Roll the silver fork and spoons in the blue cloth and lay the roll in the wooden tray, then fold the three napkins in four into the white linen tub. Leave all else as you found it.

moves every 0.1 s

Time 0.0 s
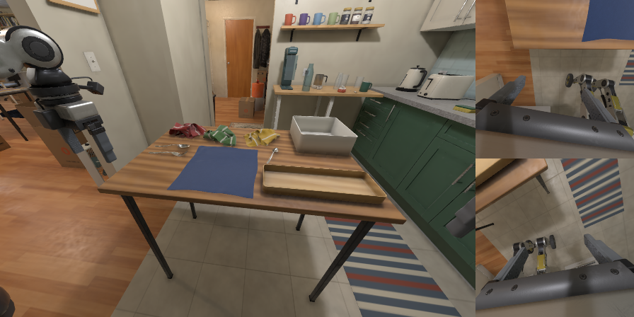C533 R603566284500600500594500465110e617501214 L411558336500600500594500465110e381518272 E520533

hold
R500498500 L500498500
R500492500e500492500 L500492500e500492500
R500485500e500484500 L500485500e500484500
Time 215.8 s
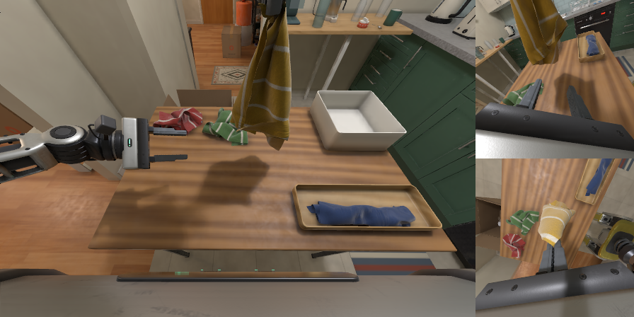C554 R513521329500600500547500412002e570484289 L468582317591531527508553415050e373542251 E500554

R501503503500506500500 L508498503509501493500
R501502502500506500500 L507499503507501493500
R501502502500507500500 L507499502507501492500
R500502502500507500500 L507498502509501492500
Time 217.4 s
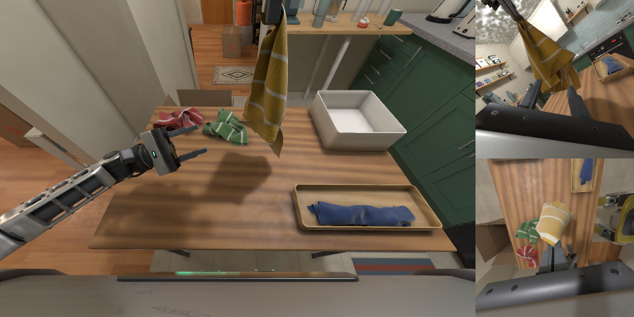C554 R514525332500600500517500401002e570485289 L478580320595484526529575441050e387578246 E500554

hold
hold
hold
hold
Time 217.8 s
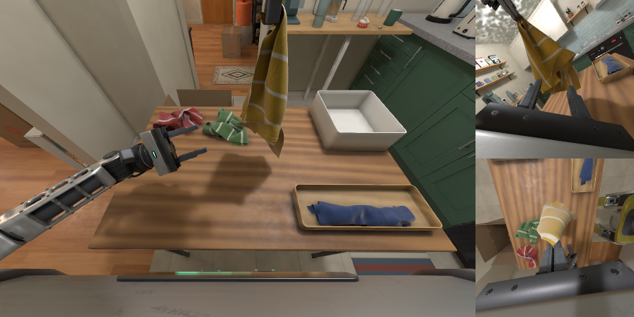C554 R514525332500600500517500401002e570485289 L478580320595484526529575440050e387578246 E500554

hold
hold
hold
hold
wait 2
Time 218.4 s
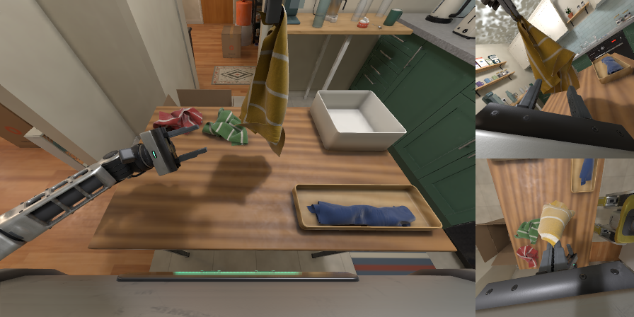C554 R514525332500600500517500401002e570485289 L478580320595484526529575440050e387578246 E500554

hold
hold
hold
hold
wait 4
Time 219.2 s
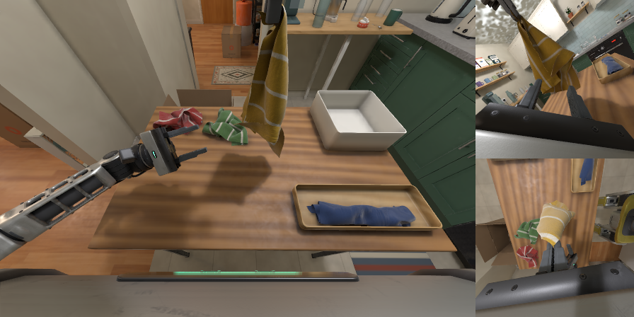C554 R514525332500600500517500401002e570485289 L478580320595484526529575440050e387578246 E500554

hold
hold
hold
hold
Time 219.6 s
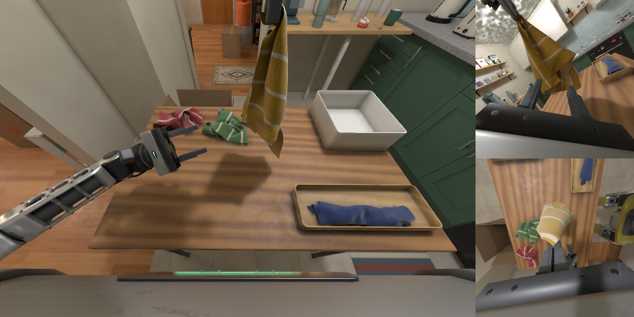C554 R514525332500600500517500401002e570485289 L478580320595484526529575440050e387578246 E500554

hold
hold
hold
hold
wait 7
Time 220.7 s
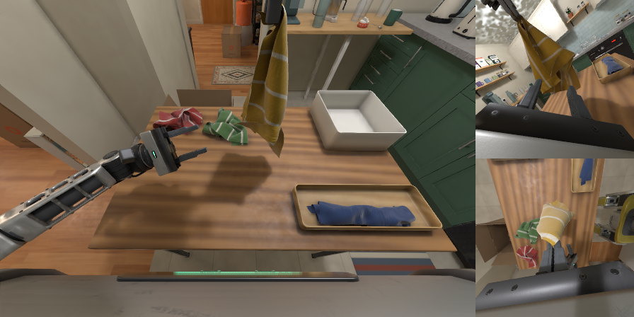C554 R514525332500600500517500401002e570485289 L478580320595484526529575440050e387578246 E500554

hold
hold
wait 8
L508499504500500501497e506506503
L515497507500500501490e512512507
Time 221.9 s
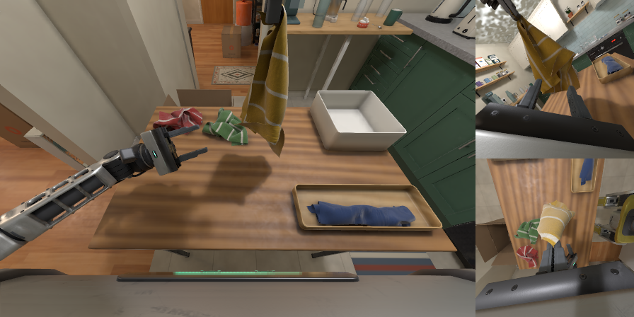C554 R514525332500600500517500401002e570485289 L480580320595484526529575441047e388579246 E500554

L518496509499500500496e514514509
L517497508e514513509
L517497507e514512508
L516497507500500501493e514511507
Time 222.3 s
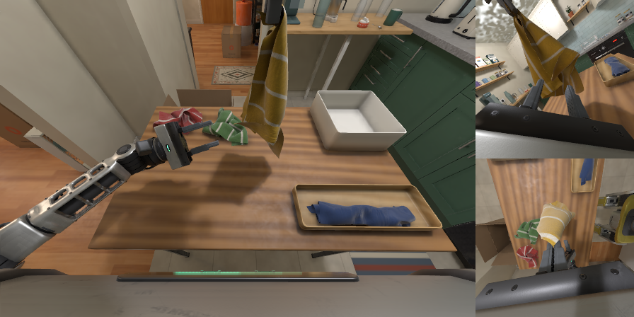C554 R514525332500600500517500401002e570485289 L487578324595485526529575440043e394585250 E500554

L515497507e513510507
L514498506e512509506
L514498505500499500500
L514497504
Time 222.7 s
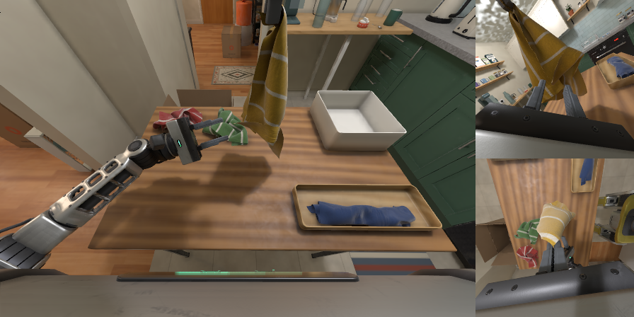C554 R514525332500600500517500401002e570485289 L494577326595485527528575440036e399588253 E500554

L514497504
L514498504
L512499503
L511499502
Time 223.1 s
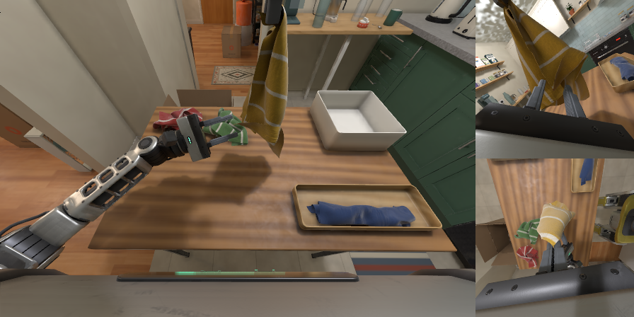C554 R514525332500600500517500401002e570485289 L499576328595485527529575440036e402590257 E500554

L508499502
L505499502
hold
L501500500
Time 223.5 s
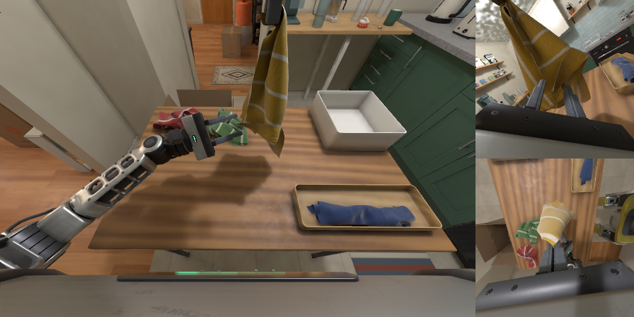C554 R514525332500600500517500401002e570485289 L502576329595485527528575440036e404590258 E500554

L500500500500500500493
hold
hold
L500500500
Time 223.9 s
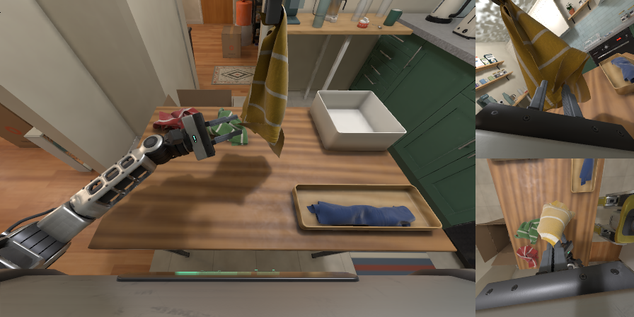C554 R514525332500600500517500401002e570485289 L502576329595485527528575440029e404590258 E500554

L500500500500500500493
hold
L500500500500500500492
hold
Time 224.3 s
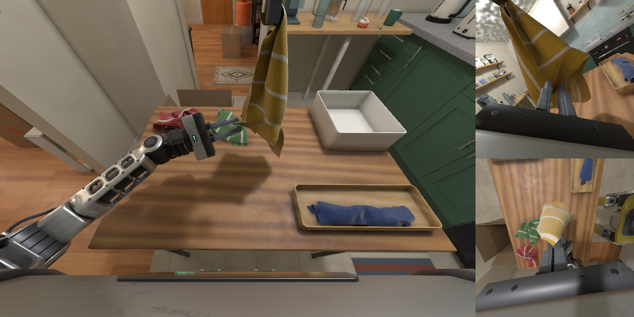C554 R514525332500600500517500401002e570485289 L502576329595485527528575440014e404590258 E500554

L500500500500500500495
hold
L500500500500500500495
hold
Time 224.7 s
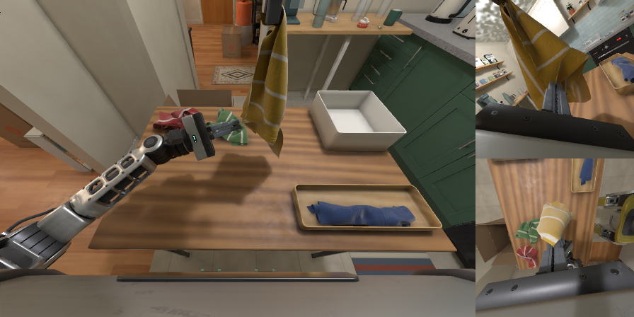C554 R514525332500600500517500401002e570485289 L502576329595485527528575440002e404590258 E500554

hold
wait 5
R502501500500497500500 L497497500496501504500
R504502500500494500500 L493495500492501509500
R505503500500493500500 L490494500490501511500
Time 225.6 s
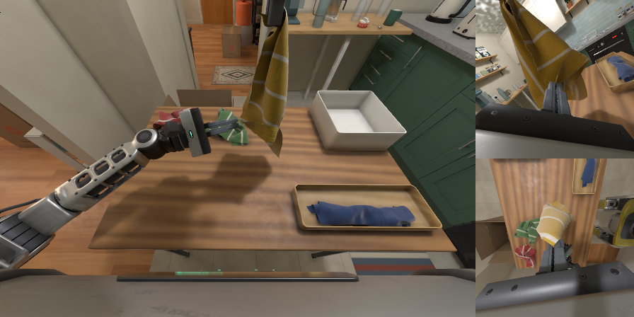C554 R515525332500600500522500403002e571485289 L500575329596495527522572434002e399585261 E500554

R505504500500493500500 L490493499490501511500
R505505500500493500500 L491492499491501511500e476458518
R505506500500493500500e505501499 L492492499491501511500e480458517
R505506500500493500500 L491492500490501511500e485461515
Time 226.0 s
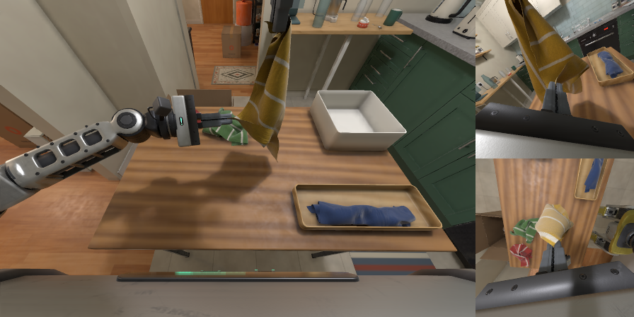C554 R517528332500600500533500405002e574486289 L496571328596515525510565425002e388567268 E500554

R504506500500493500500 L491491499490501511500e489465512
R504508500500493500500 L492491499490501511500e493468511
R504509500500493500500 L493490499490501511500e495471510
R504509500500493500500 L493490499490502511500e498476510
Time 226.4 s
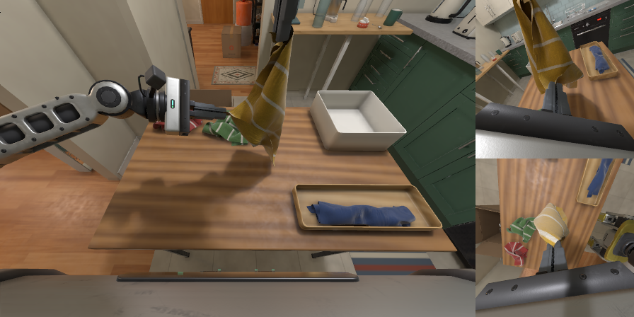C554 R519531332500600500542500409002e576487290 L493567328592533520499554416002e385553273 E500554

R504509500500492500500 L493489498490501510500e500479509
R504509500500492500500 L493489498490501511500
R504509500500493500500 L494489498490501511500
R504510500500493500500 L495488499490501511500
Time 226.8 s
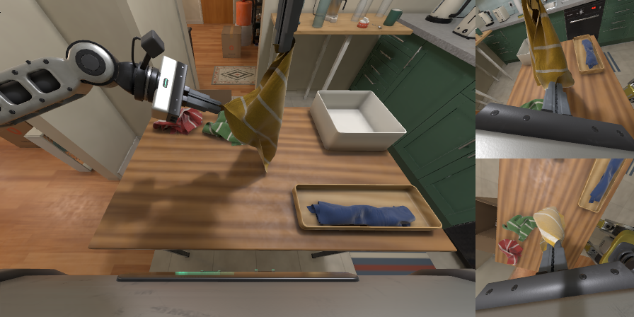C554 R521535332500600500552500415002e579490291 L490562327586550513490540409002e385545277 E500554

R503510500500492500500 L496487499490501511500
R503511500500490500500 L496487499492499511500
R504511500500488500500 L496487499493496511500
R504513499500487500500 L496486498493495511500
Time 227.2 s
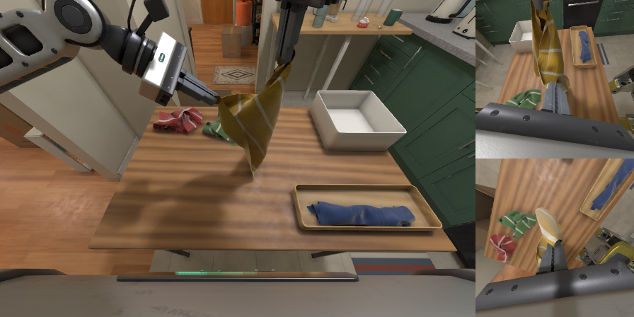C554 R522540332500600500565500424002e581493291 L488556327576565508488527404002e388537282 E500554

R503514499500487500500 L496485498494496511500
R503515499500486500500 L496484499494496511500
R503517498500486500500 L496483499493495511500
R503518497500487500500e506507501 L496483498493495511500
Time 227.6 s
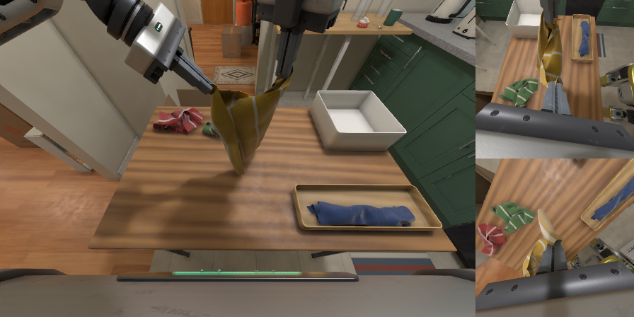C554 R524547331500600500579500439002e584496293 L486549326563577506491515402002e392529287 E500554

R503518497500487500500e506507501 L496482497494495511500e512476509
R503519498500486500500e506508502 L497481497494496511500e513475509
R503520498500486500500 L497481497493496511500
R502521497500487500500 L497481498493495511500
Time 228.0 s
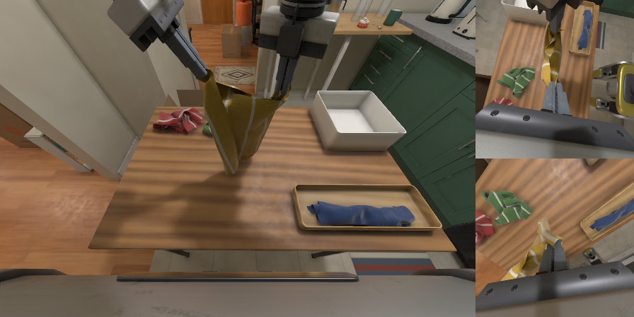C554 R525556330500600500590500456002e587500293 L485541325550587502496504400002e397520290 E500554

R502519498500488500500 L497481498494495511500
R501512498500492500500 L498488498
L500496499499500502500
hold
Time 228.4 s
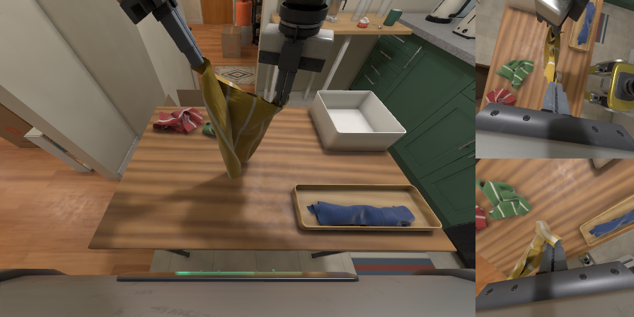C554 R525560329500600500594500465002e588503294 L484537324542591500499500400002e402514293 E500554

L500500500500500500500
hold
hold
hold
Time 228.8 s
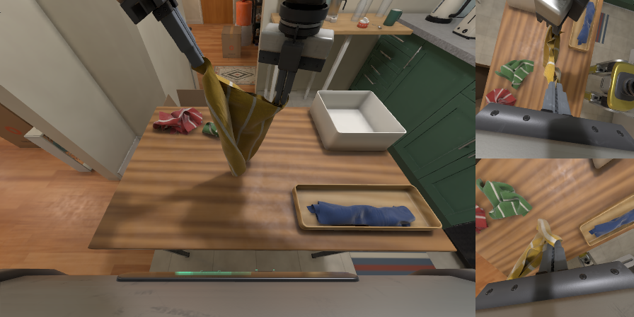C554 R525560329500600500594500465002e588503294 L484537324542591500499500400002e402514293 E500554

hold
hold
hold
R500500500500500500518
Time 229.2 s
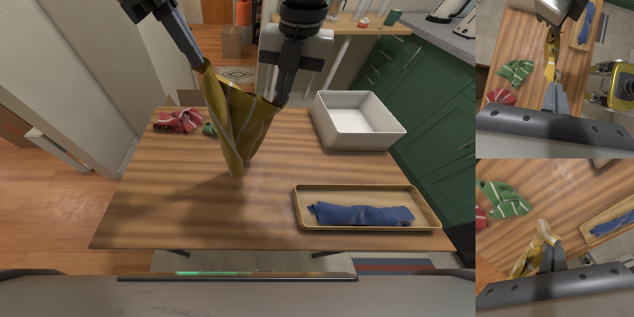C554 R525560329500600500594500465002e588503294 L484537324542591500499500400002e402514293 E500554

hold
hold
hold
R500500500500500500520
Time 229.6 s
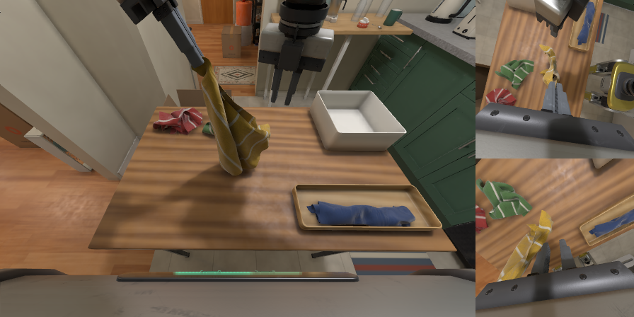C554 R525560329500600500594500465035e588503294 L484537324542591500499500400002e402514293 E500554

hold
hold
R501500500500496501500 L500499500
R502501501501490504500 L500498500499500501500
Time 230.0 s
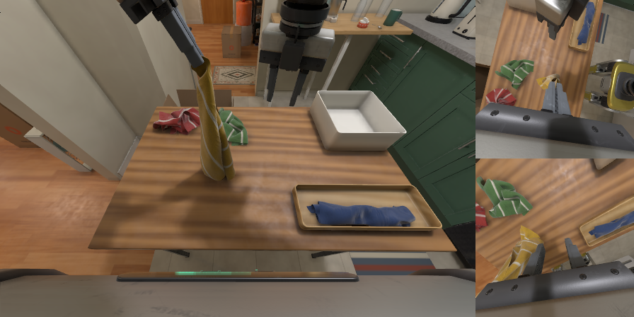C554 R525560329499600501595501469040e589503294 L484537324542591500499500400002e402514293 E500554

R504502501502487505500 L501497500
R506502500503486505500 L502495500500500502500
R508503499503485506500 L501493500
R511503499502485506500 L502491500500500502500
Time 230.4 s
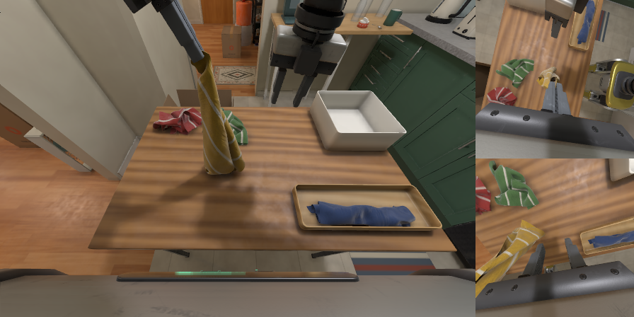C554 R528561329490599503599511490040e595507292 L484535324540592499499500400002e404512293 E500554

R513504499502486505500 L502490500
R514505499503486505500 L503490500500499501500
R514505498503486506500e519509487 L502490500500499502500
R515505498502486505500 L502489500
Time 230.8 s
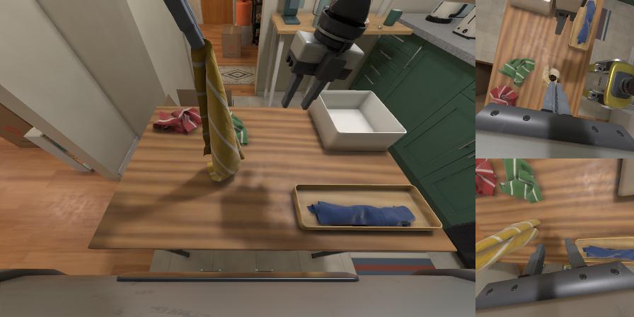C554 R534563329481598504598519512040e604511287 L485530324538593500500500400002e406509294 E500554

R516505498502486505500 L502490500500500501500
R515505498502485505500 L502491500500500501500
R514506498502485506500 L502491500500500502500
R513506498502486506500 L502492500
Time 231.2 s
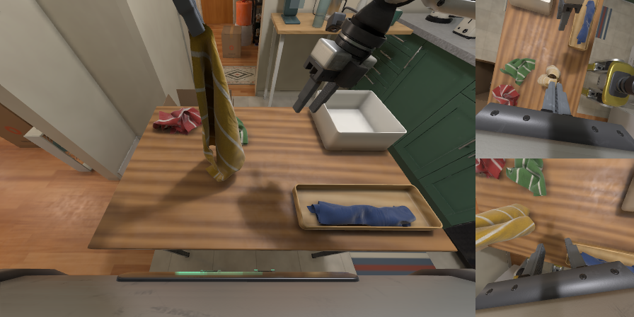C554 R541565328472596502591526534040e611516282 L486526324536593500500500400002e409507295 E500554

R512506497502486505500 L502495500500500501500
R509505497503486505500 L500497500500500502500e503493499
R507505498504487505500 L499498500
R507505499506488506500 L500499500
